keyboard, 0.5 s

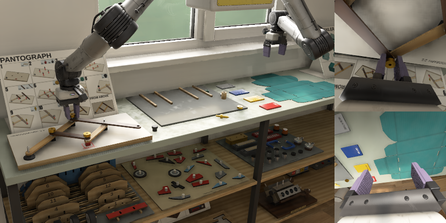R 548 411 1808, 0 100 0, 87 0 50, 94. L -345 532 1255, 0 100 0, -87 0 -50, 23. Base. Camera 600, 1 38 93, 100 -2 0

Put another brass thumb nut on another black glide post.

L> a2 s1 e42 x23
